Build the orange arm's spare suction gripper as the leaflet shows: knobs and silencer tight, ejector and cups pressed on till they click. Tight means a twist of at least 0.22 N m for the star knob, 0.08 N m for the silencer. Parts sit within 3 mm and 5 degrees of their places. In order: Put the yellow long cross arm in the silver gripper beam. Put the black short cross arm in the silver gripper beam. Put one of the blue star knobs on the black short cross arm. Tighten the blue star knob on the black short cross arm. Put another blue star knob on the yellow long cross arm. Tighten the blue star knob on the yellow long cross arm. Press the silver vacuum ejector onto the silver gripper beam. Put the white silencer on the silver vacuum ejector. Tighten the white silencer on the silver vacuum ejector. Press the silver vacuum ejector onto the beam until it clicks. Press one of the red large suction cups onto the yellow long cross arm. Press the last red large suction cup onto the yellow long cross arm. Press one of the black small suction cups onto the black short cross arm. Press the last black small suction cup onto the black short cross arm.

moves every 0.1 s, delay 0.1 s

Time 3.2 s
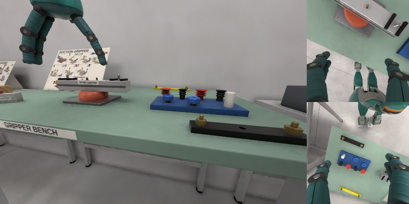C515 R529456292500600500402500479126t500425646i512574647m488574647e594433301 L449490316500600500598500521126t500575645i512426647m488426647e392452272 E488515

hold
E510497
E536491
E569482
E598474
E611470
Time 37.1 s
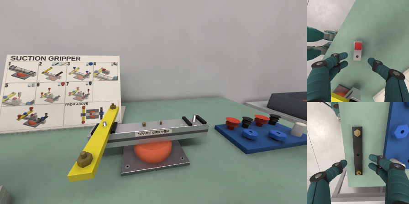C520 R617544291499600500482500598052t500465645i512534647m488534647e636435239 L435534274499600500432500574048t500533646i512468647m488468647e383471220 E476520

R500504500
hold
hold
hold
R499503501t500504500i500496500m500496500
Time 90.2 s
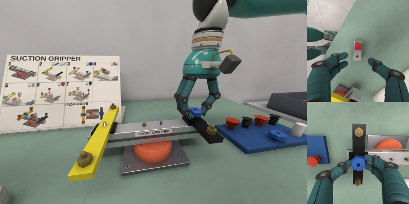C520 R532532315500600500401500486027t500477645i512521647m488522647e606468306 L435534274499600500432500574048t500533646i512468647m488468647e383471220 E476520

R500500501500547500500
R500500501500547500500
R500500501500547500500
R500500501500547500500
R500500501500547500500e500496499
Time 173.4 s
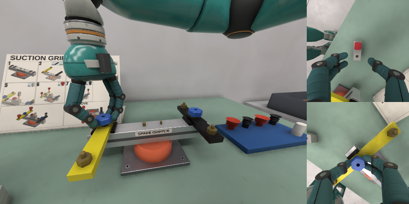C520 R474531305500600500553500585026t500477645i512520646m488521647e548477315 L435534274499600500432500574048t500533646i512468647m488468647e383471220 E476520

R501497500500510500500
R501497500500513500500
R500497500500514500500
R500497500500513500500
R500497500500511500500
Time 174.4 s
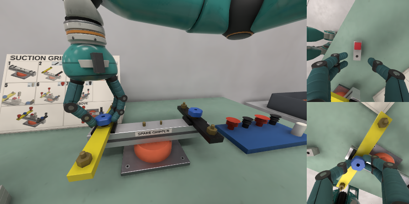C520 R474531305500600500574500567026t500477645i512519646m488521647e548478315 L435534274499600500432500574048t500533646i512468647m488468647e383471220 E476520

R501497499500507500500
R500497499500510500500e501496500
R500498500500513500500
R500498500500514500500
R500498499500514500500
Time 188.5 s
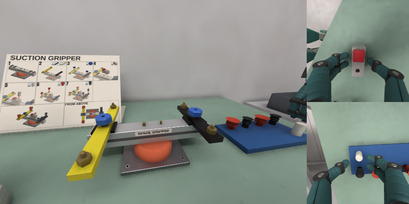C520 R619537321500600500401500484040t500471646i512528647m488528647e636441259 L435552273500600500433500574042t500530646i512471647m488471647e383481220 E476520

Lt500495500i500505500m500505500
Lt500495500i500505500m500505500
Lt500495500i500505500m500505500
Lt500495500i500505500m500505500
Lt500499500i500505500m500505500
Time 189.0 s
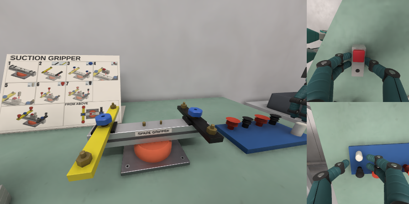C520 R619537321500600500401500484040t500471646i512528647m488528647e636441259 L435552273500600500433500574028t500523646i512478647m488478647e383481220 E476520

Lt500499500i500501500m500501500
Lt500489496i500507497m500507497
Lt500479492i500514495m500514495
Lt500473487i500519492m500519492
Lt500475488
Lt500475488i500520492m500520492
Lt500476489
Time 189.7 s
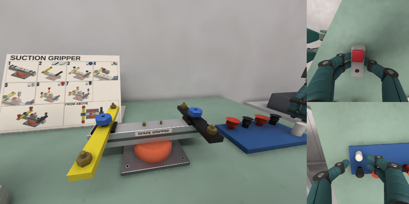C520 R619537321500600500401500484040t500471646i512528647m488528647e636441259 L435552273500600500433500574022t500519645i512480646m488480646e383481220 E476520

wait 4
L500498500
L500495500
L500492501
L501489501
L501484501500501500500
L501479501500502500500
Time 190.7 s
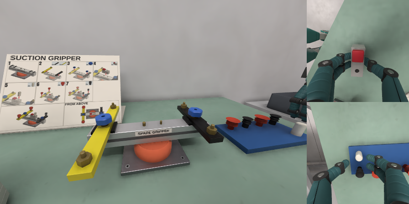C520 R619537321500600500401500484040t500471646i512528647m488528647e636441259 L435549273500600500433500574022t500519645i512480646m488480646e383480220 E476520

L501471501500503500500
L502463502500504500500
L502460502500504501500
L504461501500504501500
L507464503500504500500
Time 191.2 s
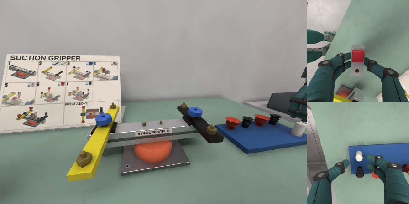C520 R619537321500600500401500484040t500471646i512528647m488528647e636441259 L436533274500600500437500578022t500519645i512480646m488480646e383472221 E476520

L511468506500504500500
L517476510499505500500
L522484513499506500500e514491523
L528491516500507500500
L532496518500507500500
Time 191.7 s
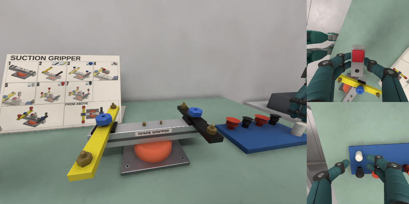C520 R619537321500600500401500484040t500471646i512528647m488528647e636441259 L443518278500600500445500583022t500519645i512480646m488480646e388465228 E476520

L535500520500508500500
L537500521501508500500
L536499519501507500500
L534499518500507500500
L535500519500508500500
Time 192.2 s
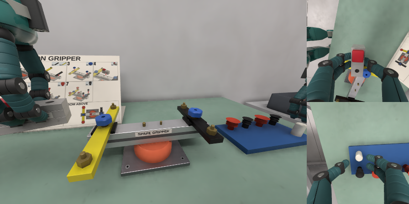C520 R619537321500600500401500484040t500471646i512528647m488528647e636441259 L462518288499600500457500590022t500519645i512480646m488480646e401465245 E476520

L535501520500508500500
L535500520501507499500
L535500519501507499500
L536500519501508500500
L536500519500508500500
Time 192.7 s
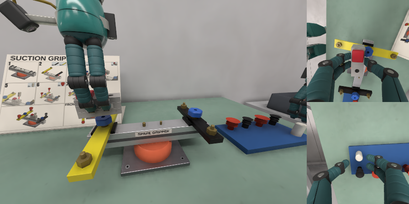C520 R619537321500600500401500484040t500471646i512528647m488528647e636442259 L481518299500600500470500595022t500519645i512480646m488480646e418466258 E476520

L536502519500507500500
L534506519501507500500
L527513514501505500500
L520518508
L513520504500501499500
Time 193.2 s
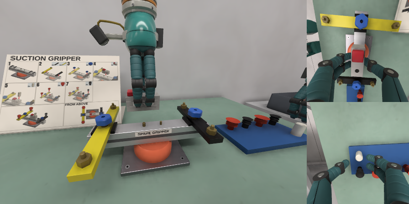C520 R619537321500600500401500484040t500471646i512528647m488528647e636442259 L499522309499600500483500599022t500519645i512480646m488480646e440468267 E476520

L508518503
L503510501
L501503500501500500500
hold
hold
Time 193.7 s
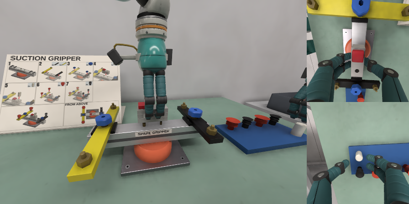C520 R619537321500600500401500484040t500471646i512528647m488528647e636441259 L503528310500600500484500599022t500519645i512480646m488480646e441471267 E476520

hold
L500501501
L501503501
L501504500
L501503500
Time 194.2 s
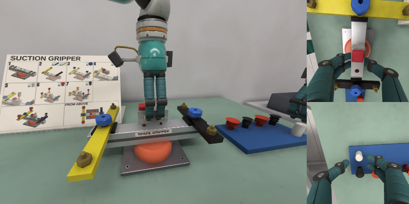C520 R619537321500600500401500484040t500471646i512528647m488528647e636442259 L503530310500600500484500599022t500519645i512480646m488480646e442471267 E476520

L501502500
L501502500
L500502500
L500502500
L500503500
L500504500
hold
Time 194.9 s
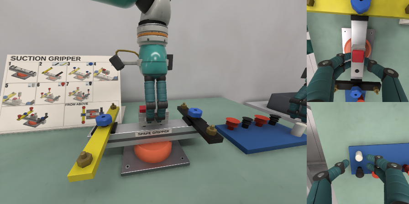C520 R619537321500600500401500484040t500471646i512528647m488528647e636442259 L503531310500600500484500599022t500519645i512480646m488481646e442472267 E476520

hold
hold
L501498501
hold
L500497500500500500500
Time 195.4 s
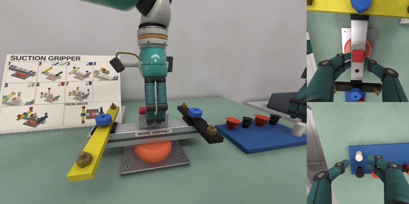C520 R619537321500600500401500484040t500471646i512528647m488528647e636441259 L503531310500600500484500599022t500519645i512480646m488480646e442472267 E476520

hold
hold
hold
L500500501
L500501501
hold
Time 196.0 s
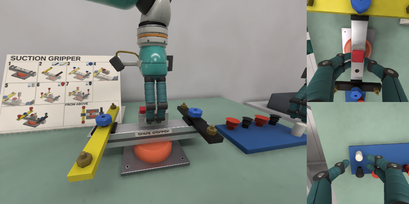C520 R619537321500600500401500484040t500471646i512528647m488528647e636441259 L503531310500600500484500599022t500519645i512480646m488480646e442472267 E476520

L500502501
hold
hold
hold
L500501500
L500502500
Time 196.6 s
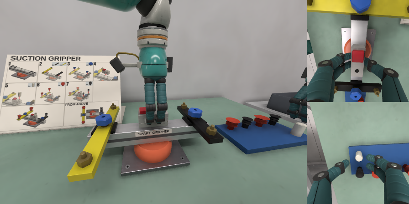C520 R619537321500600500401500484040t500471646i512528647m488528647e636442259 L503532310500600500484500599022t500519645i512480646m488480646e442473267 E476520

L499502501
L500502501
L500502501
L500503501
L500504500
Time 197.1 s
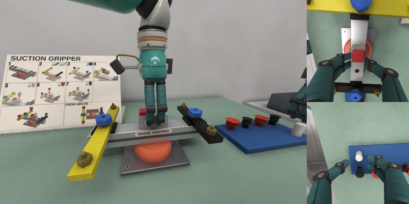C520 R619537321500600500401500484040t500471646i512528647m488528647e636442259 L503533310500600500484500599022t500519645i512480646m488480646e442473267 E476520

L500504500
L500505500
L500506501
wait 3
L500506501
L500507501
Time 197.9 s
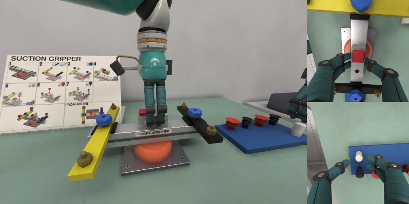C520 R619537321500600500401500484040t500471646i512528647m488528647e636442259 L503533311500600500484500599022t500519645i512480646m488481646e442473268 E476520

hold
L500508501t500477490i500521492m500521492
hold
L500509501
hold
Lt500476489i500519493m500519493
hold
hold
L500507501
L500506501
L500505501
L500503501
L500502501
L500501501
L500500501
L500499501
hold
L500499501
L500499501500500500500
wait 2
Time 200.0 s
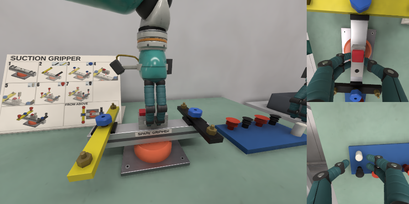C520 R619537321500600500401500484040t500471646i512528647m488528647e636441259 L503533310500600499484501599022t500519645i512480646m488480646e442473267 E476520

hold
L500498501
R500501500
L500497500
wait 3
Lt500487495i500510497m500510497
Lt500499500i500501500m500501500
Lt500501500i500499500m500499500
Lt500503500i500498500m500498500
L500500500t500503499i500497499m500497499
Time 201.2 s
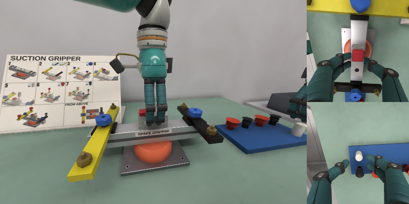C520 R619537321500600500401500484040t500471646i512528647m488528647e636441259 L503532310500600500484500599026t500521645i512478647m488478647e442473267 E476520

Lt500509500i500492500m500492500
Lt500511500i500489500m500489500
Li500492500m500492500
Lt500506500
hold
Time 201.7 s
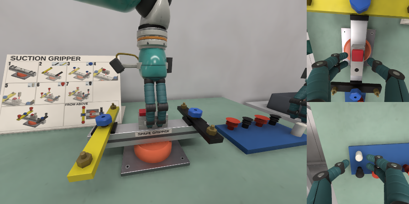C520 R619537321500600500401500484040t500471646i512528647m488528647e636442259 L503532310500600500484500599047t500532645i512468647m488468647e442473267 E476520

hold
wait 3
L500490500
L500479500
L496470499
L489468498t500504500i500495500m500495500
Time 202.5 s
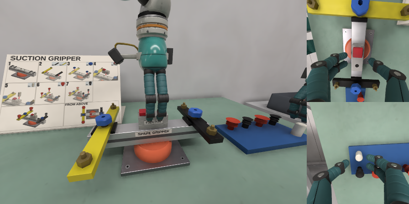C520 R619537321500600500401500484040t500471646i512528647m488528647e636442259 L503526310500600500484500599050t500534645i512467646m488467646e442470267 E476520

L476477496t500510500i500490500m500490500
L465491494
L457499493
L454502493i500497500m500497500
L453502493
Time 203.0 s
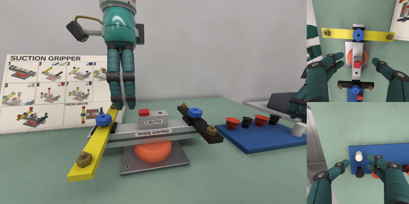C520 R619537321500600500401500484040t500471646i512528647m488528647e636442259 L484519307500600500484500599069t500544645i512458646m488458646e425466262 E476520

Rt500501500i500499500 L452501493
R500503500t500505499i500496499m500497500 L452500492
R499506500t500502500i500498500m500498500 L452501492
R499509500t500504499i500497499m500497499 L454501492
R499510500500501499500t500499500i500501500m500499500 L454502492
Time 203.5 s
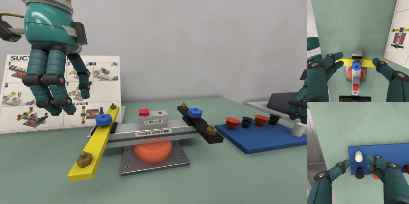C520 R618539321500600500401500484036t500473645i512526647m488526646e636442260 L460519304500600500484500599069t500544645i512457647m488457647e409467252 E476520

R500512500 L454502493
R499513500i500501500 L453501493
R500513500m500501500 L453501493
R500512500 L455501493
R500510500 L463501494
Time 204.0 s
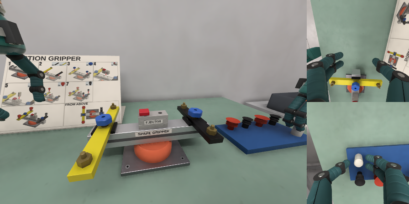C520 R618546321500600500401500485036t500473645i512526646m488526646e636445263 L433520299500600500484500599069t500544645i512457647m488457647e393467236 E476520

R500507500 L474501496
L486501498
hold
hold
R500500500
L500500500
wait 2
Rt500505500i500495500m500496500
hold
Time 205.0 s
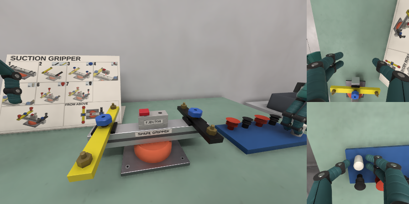C520 R618548321501600500401500485036t500473645i512526646m488526646e636446264 L426520298500600500484500599069t500544645i512457647m488457647e390467233 E476520

Rm500496500
Rt500505500i500495500m500496500
Rt500505500i500496500m500496500
Ri500496500m500496500
Rt500505500i500495500m500496500
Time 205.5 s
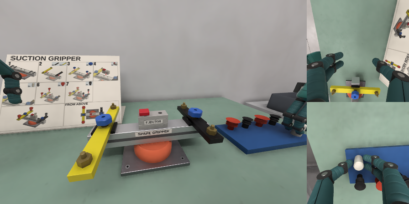C520 R618548321501600500401500485023t500480645i512519646m488521646e636446264 L426520298500600500484500599069t500544645i512457647m488457647e390467233 E476520

Rt500504500m500496500
Rt500504500i500496500m500496500
Rt500499500i500501500m500496500
Rt500501500i500499500m500499500
Rt500507497i500495498m500496498
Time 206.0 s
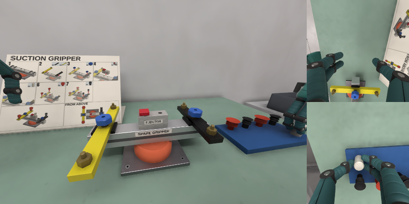C520 R618548321501600500401500485016t500484646i512516647m488516647e636446264 L426520298500600500484500599069t500544645i512457647m488457647e390467233 E476520

Rt500513495i500490497m500493497
Ri500492497
Rt500510496i500492497
hold
Rm500492497
Rt500510496i500492497
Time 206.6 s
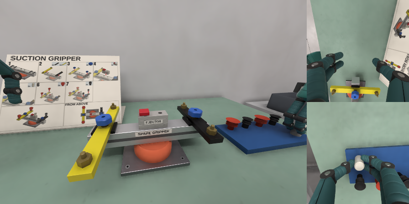C520 R618548321501600500401500485013t500485645i512515646m488516646e636446264 L426520298500600500484500599069t500544645i512457647m488457647e390467233 E476520

hold
Rt500511496i500491497
hold
Rt500511495m500491497
Rt500512495
R500499500i500490497
R500498500i500490496
R500496501t500512495m500490497
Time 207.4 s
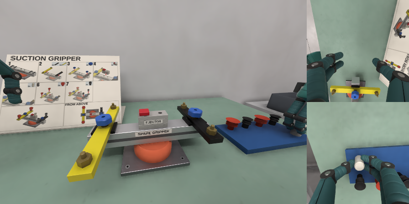C520 R618548321501600500401500485012t500486645i512515646m488516646e636445264 L426520298500600500484500599069t500544645i512457647m488457647e390467233 E476520

R500495501
R500494500t500513494i500490496m500490496
R500493500i500489496
R500492499m500489496
R499490499
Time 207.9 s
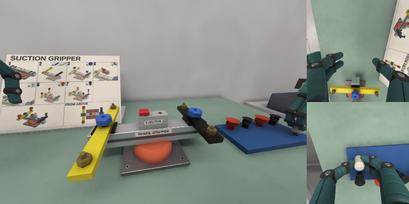C520 R618545321501600500401501485012t500486645i512514646m488516646e636444263 L426520298500600500484500599069t500544645i512457647m488457647e390467233 E476520

R499486500500498500500
R500482501500496500500
R500477500500494500500
R498472499500492501500
R493471498500489501500
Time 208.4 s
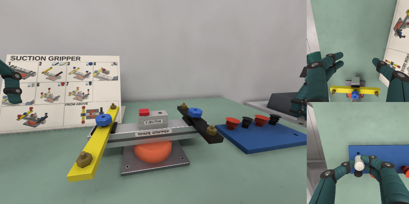C520 R618535321500600500403500478012t500486645i512514646m488515646e636441259 L426520298500600500484500599069t500544645i512457647m488457647e390467233 E476520

R486476497500486500500
R480481497500484500500
R475486497499482500500
R473490496499482500500
R472491495500482500500
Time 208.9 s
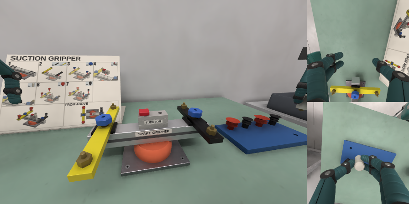C520 R608524320500600499413500451012t500486645i512514646m488515646e636439255 L426520298500600500484500599069t500544645i512457647m488457647e390467233 E476520

R473491495500482500500
R473491495500482500500
R472491496500482500500
R472491497500483501500
R473492496499483501500
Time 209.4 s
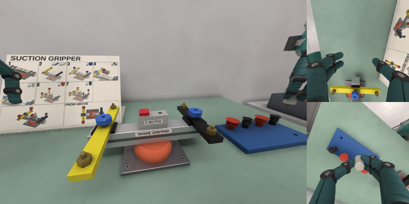C520 R593519317501600500434501425012t500486645i512514646m488515646e636441258 L426520298500600500484500599069t500544645i512457647m488457647e390467233 E476520

R473492495499482500500
R472491495500482500500
R473491495500482500500
R473492496500482500500
R472493496500482500500
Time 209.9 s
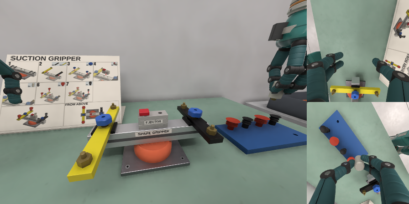C520 R578514315501600500463500407012t500486645i512514646m488515646e635445266 L426520298500600500484500599069t500544645i512457647m488457647e390467233 E476520

R472493496500482501500
R472494496500482501500
R473495496500483500500
R473497498500482500500
R473498499500482500500e485511526
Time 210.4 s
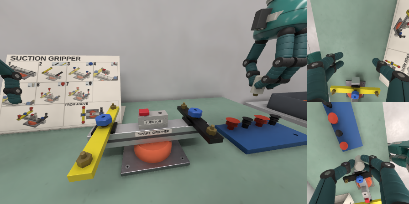C520 R563511313500600500495500400012t500486645i512514646m488515646e631452278 L426520298500600500484500599069t500544645i512457647m488457647e390467233 E476520

R473499500500482500500
R474499500500482500500
R475500500500483500500
R475500500500482500500
R474500500500482500500
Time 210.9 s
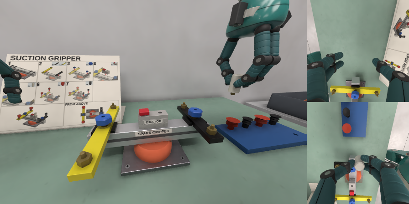C520 R549510312501600500529500404012t500486645i512514646m488515646e622458292 L426520298500600500484500599069t500544645i512457647m488457647e390467233 E476520

R473501500500482501500
R474500500500482500500
R474500500500482500500
R474500500500482500500
R474500501500482500500
